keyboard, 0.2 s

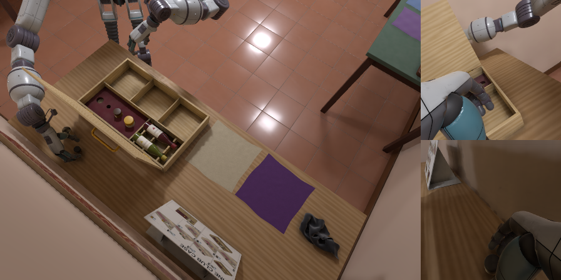R -570 1327 513, 48 86 17, 13 12 -98, 62, tips 21 17 153, 30 99 155, 6 99 155. L -288 1176 1053, -13 98 12, 71 0 70, 59, tips 21 -18 153, 30 -98 154, 5 -98 155. Base. Camera 2197, 7 91 40, 100 -8 0

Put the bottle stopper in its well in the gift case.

R> f5
